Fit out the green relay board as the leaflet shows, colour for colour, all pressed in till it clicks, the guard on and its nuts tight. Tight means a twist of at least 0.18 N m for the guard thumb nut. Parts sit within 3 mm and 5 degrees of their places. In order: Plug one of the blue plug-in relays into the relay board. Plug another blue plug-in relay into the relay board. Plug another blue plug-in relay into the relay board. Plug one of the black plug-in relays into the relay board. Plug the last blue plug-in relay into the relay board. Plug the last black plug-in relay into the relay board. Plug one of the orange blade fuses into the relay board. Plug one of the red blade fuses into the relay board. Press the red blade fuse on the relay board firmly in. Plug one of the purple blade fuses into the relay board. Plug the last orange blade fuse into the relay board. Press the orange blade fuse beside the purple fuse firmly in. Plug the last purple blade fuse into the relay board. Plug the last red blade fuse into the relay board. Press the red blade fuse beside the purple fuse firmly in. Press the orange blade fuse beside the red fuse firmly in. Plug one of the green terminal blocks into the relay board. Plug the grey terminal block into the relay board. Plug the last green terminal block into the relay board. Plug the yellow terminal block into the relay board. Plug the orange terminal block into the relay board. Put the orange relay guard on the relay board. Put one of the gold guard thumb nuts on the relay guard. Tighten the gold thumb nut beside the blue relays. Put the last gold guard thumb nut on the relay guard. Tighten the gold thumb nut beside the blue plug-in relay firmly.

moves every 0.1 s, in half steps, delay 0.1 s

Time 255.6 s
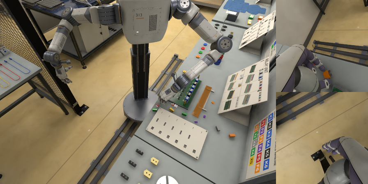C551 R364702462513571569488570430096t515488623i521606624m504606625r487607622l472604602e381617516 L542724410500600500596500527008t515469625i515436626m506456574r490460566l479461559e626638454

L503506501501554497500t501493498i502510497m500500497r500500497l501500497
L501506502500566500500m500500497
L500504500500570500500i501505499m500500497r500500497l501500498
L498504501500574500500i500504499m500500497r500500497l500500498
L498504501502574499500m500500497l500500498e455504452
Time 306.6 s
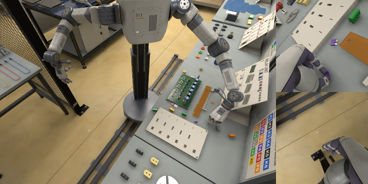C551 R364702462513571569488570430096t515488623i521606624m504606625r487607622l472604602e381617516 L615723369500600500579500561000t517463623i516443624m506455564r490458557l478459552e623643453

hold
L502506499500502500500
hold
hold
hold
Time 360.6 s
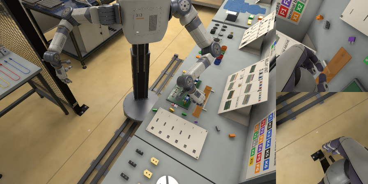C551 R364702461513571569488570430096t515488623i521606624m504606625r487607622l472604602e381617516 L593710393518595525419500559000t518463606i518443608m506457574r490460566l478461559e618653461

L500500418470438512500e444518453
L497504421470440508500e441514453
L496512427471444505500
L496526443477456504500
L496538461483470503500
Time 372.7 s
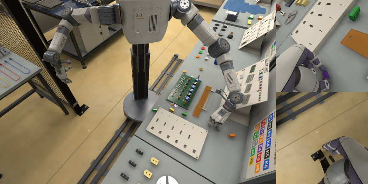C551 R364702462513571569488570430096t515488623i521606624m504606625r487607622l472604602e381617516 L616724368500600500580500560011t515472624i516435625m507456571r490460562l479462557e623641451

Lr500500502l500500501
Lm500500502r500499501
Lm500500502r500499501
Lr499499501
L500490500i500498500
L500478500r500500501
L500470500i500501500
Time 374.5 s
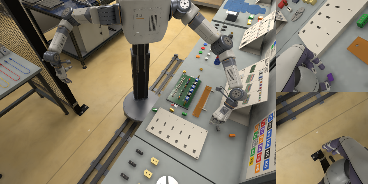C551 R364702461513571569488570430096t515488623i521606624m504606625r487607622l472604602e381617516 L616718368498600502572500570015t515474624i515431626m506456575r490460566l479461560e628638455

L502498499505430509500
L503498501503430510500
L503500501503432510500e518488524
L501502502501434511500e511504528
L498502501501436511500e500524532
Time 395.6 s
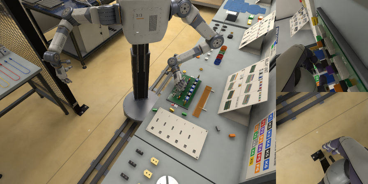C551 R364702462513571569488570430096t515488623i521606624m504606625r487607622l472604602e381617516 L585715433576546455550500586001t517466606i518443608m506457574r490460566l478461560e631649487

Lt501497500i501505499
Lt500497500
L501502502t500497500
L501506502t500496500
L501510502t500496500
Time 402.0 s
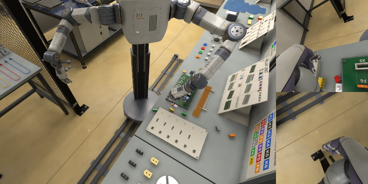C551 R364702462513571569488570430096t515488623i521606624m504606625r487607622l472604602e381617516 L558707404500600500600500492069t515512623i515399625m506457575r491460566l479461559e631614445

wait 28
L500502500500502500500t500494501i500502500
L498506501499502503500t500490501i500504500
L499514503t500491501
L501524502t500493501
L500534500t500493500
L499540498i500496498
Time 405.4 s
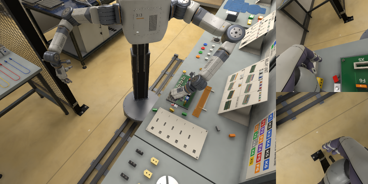C551 R364702462513571569488570430096t515488623i521606624m504606625r487607622l472604602e381617516 L558711404499600500600501491054t515501624i515407627m506457575r491460566l479461559e631617445

L499542498t500495500i500491498
L500542500t500495500e486522492
L498538501t500494500
L500530500
L501520502t500495500
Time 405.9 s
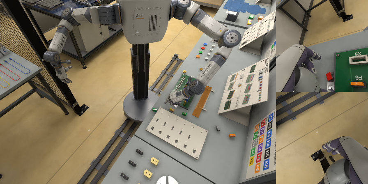C551 R364702461513571569488570430096t515488623i521606624m504606625r487607622l472604602e381617516 L558720404499600500600501491049t515492624i515399625m506457575r491460566l479461559e628622444

L501516502
L501516502
hold
hold
Lt499495501
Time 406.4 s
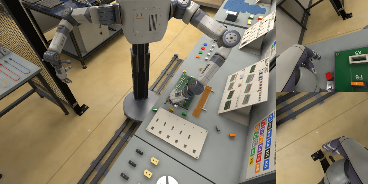C551 R364702462513571569488570430096t515488623i521606624m504606625r487607622l472604602e381617516 L558721403501600499600499491049t516492624i515399625m506457575r491460566l479461559e627623443

hold
Lt499493500i500506501m500500499
L499516503t500480498i500519503m500500497r500500498l500500498
L497516502t501466494i501532502r500500497l501500497
L488516502500504504500t502459491i502533498m500500497
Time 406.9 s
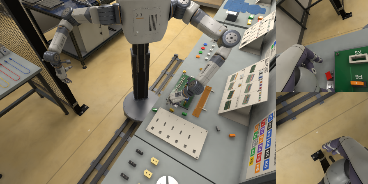C551 R364702462513571569488570430096t515488623i521606624m504606625r487607622l472604602e381617516 L558721403502600499600498491039t516490624i515416629m506456573r491460565l479461558e627623443

L475516505501512506500t502457489i502527494m500500497r500500497l501499497
L473504501500532504500t503460485i505532480m500500497r499500497
L471500505501550502500t498516508i499497500m500500504r499500504l500500504
L473500508500560500500t498516508i500504500e456510458
L474500510500560500500t498513506i500504500r500500504e452506456
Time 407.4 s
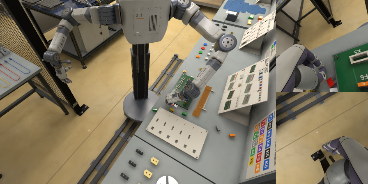C551 R364702462513571569488570430096t515488623i521606624m504606625r487607622l472604602e381617516 L552723404499600500595501467000t517453620i516441626m506457572r490460564l479461557e622627440

L475500509500560500500t499501502i500507499e452504458
L475500512500560500500t499496501e451504461
L476500514500560500500t500495500
L474498515500560500500t501486495i502514495m500500499r500500499l500500499
L476498514499560498500t503472487i505528487m500500497r500500497l500500497
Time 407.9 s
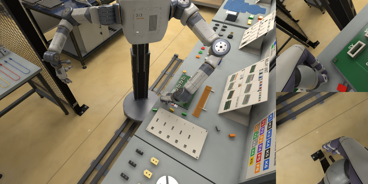C551 R364702462513571569488570430096t515488623i521606624m504606625r487607622l472604602e381617516 L546723407499600500566501425000t515460625i516448626m506456574r490460566l479461560e611628430

L476500514501560497500t505463479i508537477e444498465
L478500514502556499500t504473487i506527486m500500497r500500497l501500497e446500468
L482500512502544499500t502494499i500504499m500500497r500500497l500499498e457498476
L489500509500530500500t505486496i502511496r500499498
L494500506500516500500t506472487i505526486m500500498l500500499
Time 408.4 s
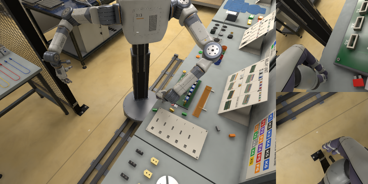C551 R364702461513571569488570430096t515488623i521606624m504606625r487607622l472604602e381617516 L541723410499600501527501404000t512458625i517449625m506456569r490460561l479460555e598628423

L499500503500506500500i505527486m500500497r500499498l500500498
Lt505474488i504526487
Lt508472486i505528484m500499498r500499498l500499498
Lt508473487i505527485r500499498
Lt508475488i505526486r500499499
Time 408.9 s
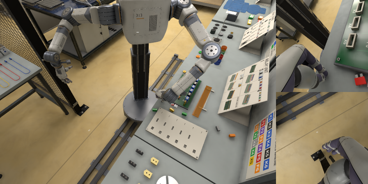C551 R364702462513571569488570430096t515488623i521606624m504606625r487607622l472604602e381617516 L540723411499600501522501402000t509454623i518452625m506456566r490458559l478459553e597628422

Lt511472484i505524484m500500499
Lm500500498r500499499l501500499
L500498500r500499498
L500492500t506511505i497485506m500502502r500501502l501501502
L498478501m500503505r500502505l500501504
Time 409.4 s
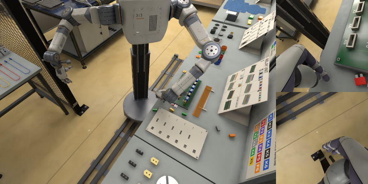C551 R364702462513571569488570430096t515488623i521606624m504606625r487607622l472604602e381617516 L540723411499600501522501403000t508445619i519464619m506454565r490457557l479459552e597628422

L498464501t507510505m500502507r500502506l500501505
L500464500t511472484i505524484m500500502r500500501l500500501
L500474500t512471483m500500498r500500497l500499498
L500486500m500500497r500500497
Lt507511505i497484506m500501500r500500499l501500500
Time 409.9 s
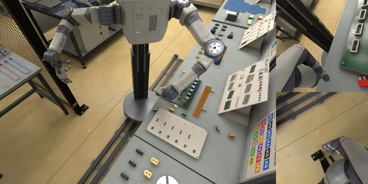C551 R364702462513571569488570430096t515488623i521606624m504606625r487607622l472604602e381617516 L540716411499600500522501403000t508445619i520465619m506455568r490459560l478459554e599624421

Li497484507m500502503r500500503l501501502
Lm500502504r500500504l500501504
Lt511472484i505523484m500500499r499499500l500500499
Lt511472484i505523484m500500498r500500498l500500498
L502500499500496500500t509486493i502509494m500500499r500500499l500500499
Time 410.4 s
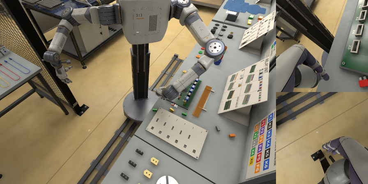C551 R364702462513571569488570430096t515488623i521606624m504606625r487607622l472604602e381617516 L540715411499600501522501403000t508446620i520465619m506455569r490459562l479460556e599624421

L505498497500490500500t508508503i498487505m500500502r500501503l500501502
L513498495500474500500t505519505i496476507r500501505l500501504e525494511
L520500491500460500500t505518505i496477507m500502505l500500504e538494520
L528502489500444500500t506516504m500501504l501500502e553496530
L532502487500434500500m500501503e565496542
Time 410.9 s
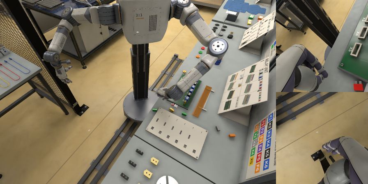C551 R364702462513571569488570430096t515488623i521606624m504606625r487607622l472604602e381617516 L543715410500600500542500409000t508457621i517451622m506456573r490460566l478461559e604623423

L535500485500428500500e567494547
L536500487500428500500i500499500e564494549
L536500487500428500500t501500501e564492554
L535500485498430501500e559490552
L534498483498432501500
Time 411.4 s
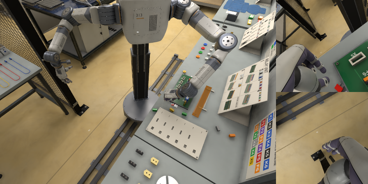C551 R364702462513571569488570430096t515488623i521606624m504606625r487607622l472604602e381617516 L552716406500600500586500449001t515466624i516442625m506456575r490460566l479461559e619622434

L532500487500438500500
L525504491500450500500
L517510493500466500500
L507514496500482500500
L502516499
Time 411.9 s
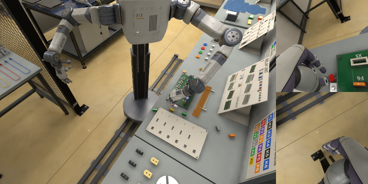C551 R364702462513571569488570430096t515488623i521606624m504606625r487607622l472604602e381617516 L558717404500600500599500489001t515465625i516442625m506456575r490460566l479461559e628621444

L500512500
hold
hold
L500500500497498499500t500497500i500502500
L501504502t500495499i500503499m500500499
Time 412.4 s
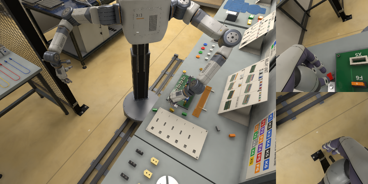C551 R364702462513571569488570430096t515488623i521606624m504606625r487607622l472604602e381617516 L558718404500600500600500491001t515465625i516442625m506456575r490460566l479461559e628622444

L501510502t501491497i501508497m500500497r500499498l500500498
L501516502t500499500i500501500m501500500r500499500l500500501
L500518500t500502501m500500501r500500501l500500501
L500518500e492508493
L499512498
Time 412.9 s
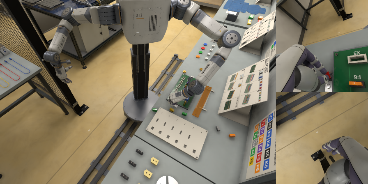C551 R364702462513571569488570430096t515488623i521606624m504606625r487607622l472604602e381617516 L558722404500600499600500492000t515462624i516444625m506457574r490460566l479461560e627624444

L499508498
hold
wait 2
L500500500
L496502500
L488502500500504500500
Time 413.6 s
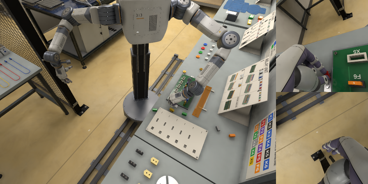C551 R364702462513571569488570430096t515488623i521606624m504606625r487607622l472604602e381617516 L558723404500600499600500492000t515462625i516444625m506456574r490460566l479461560e627624444

L482504501500510500500
L476504502500528500500
L472504504500546500500i500499501
L469504506503556501500e455516461
L470504508502560499500e451510457
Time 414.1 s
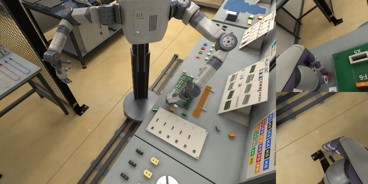C551 R364702462513571569488570430096t515488623i521606624m504606625r487607622l472604602e381617516 L553723404500600499595500470000t515462625i516445625m506456574r490460566l479461560e623626440

L472506511500562500500t499500499e448510456
L474506515500564500500e451506461
L473506517500562500500t499499499i499497500e445510459
L473504517502562499500i499496501e445506462
L475504516502562499500i499495501e444506465
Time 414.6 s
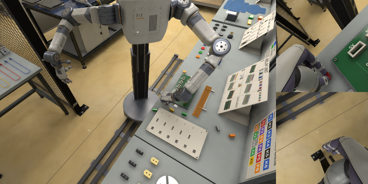C551 R364702462513571569488570430096t515488623i521606624m504606625r487607622l472604602e381617516 L546723407500600499568500427000t515464624i516446625m506456574r490460566l479461560e611628430

L475504516502562499500t500498500e446502468
L477504515500556500500e447504470
L479504516500550500500i499495501e455502477
L486504512500536500500
L492504507500522500500
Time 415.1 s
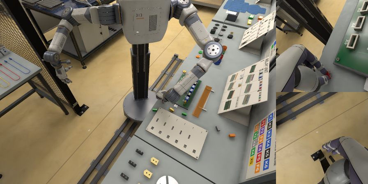C551 R364702462513571569488570430096t515488623i521606624m504606625r487607622l472604602e381617516 L541723410500600500529500404000t515462624i516444625m506456574r490460566l479461560e599628423

hold
hold
hold
hold
hold
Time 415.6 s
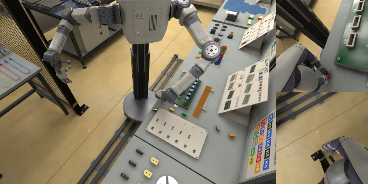C551 R364702462513571569488570430096t515488623i521606624m504606625r487607622l472604602e381617516 L540723411500600499523500403000t515461624i516443625m506456574r490460566l479461560e597628422

L500498500
L500490500
L500476500t500501500
L500464500i500502500
L498468501
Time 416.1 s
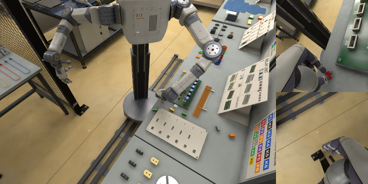C551 R364702461513571569488570430096t515488623i521606624m504606625r487607622l472604602e381617516 L540720411500600499523499403000t515462624i516441626m506456574r490460566l479461560e598627422

L498478501
L500490500i500502499
hold
hold
L500500500
hold
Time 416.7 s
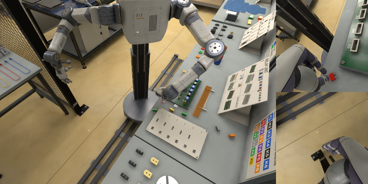C551 R364702462513571569488570430096t515488623i521606624m504606625r487607622l472604602e381617516 L540716411499600499523500403000t515462624i516445625m506456574r490460566l479461560e599624421

L500500500502500499500t500502500i500498500
L500500500502500495500
L497500499504500486500e473492485
L495500498505500472500
L493500499510500460500
L493502499511500450500e419524479
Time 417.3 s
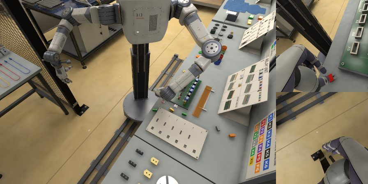C551 R364702462513571569488570430096t515488623i521606624m504606625r487607622l472604602e381617516 L540716411512599503523500403000t515464624i516443625m506456574r490460566l479461560e595623419

L493508499511500450500
L495518498510500460500
L497522499506500474500
L500522500
L500516500500502496500
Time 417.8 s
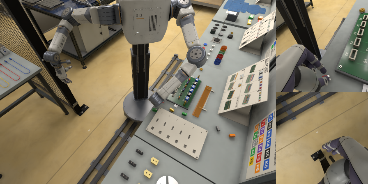C551 R364702461513571569488570430096t515488623i521606624m504606625r487607622l472604602e381617516 L540719411543590511523501403000t515464624i516443625m506456574r490460566l479461560e577629416

L500508500
hold
hold
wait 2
Lt500505501i499492502
Lt500519503i498477503
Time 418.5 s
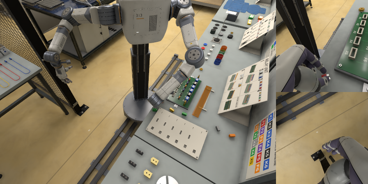C551 R364702462513571569488570430096t515488623i521606624m504606625r487607622l472604602e381617516 L540720411544589510522500403000t515464624i516443625m506456574r490460566l479461560e575631416

Lt500535502i498462501
Lt501538499i500462497
Lt501529496i501475496
hold
hold
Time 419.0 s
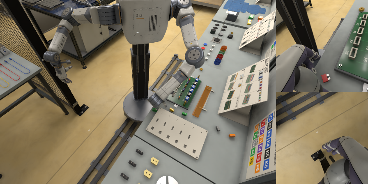C551 R364702462513571569488570430096t515488623i521606624m504606625r487607622l472604602e381617516 L540720411544589510522500403067t515508624i515397625m506456574r490460566l479461560e575631416

hold
L500502500t500495501i500506501
L500506500t500489501i500512501e500508504
L501512502501500497500t500486500i500511500e498518508
L501516502t500488496i500506498e497524511
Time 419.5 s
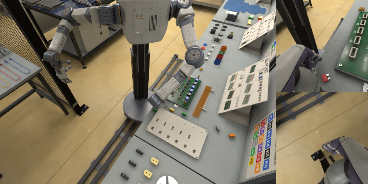C551 R364702462513571569488570430096t515488623i521606624m504606625r487607622l472604602e381617516 L540721411544589510522500403057t516503624i515407627m506456574r490460566l479461560e575631416

L500524500t500489490i500508488
L500528500t500488484i500511482
L500528500t501489487i501510485
L501522502t501488492i501510493
L500514500t501490497i501510499
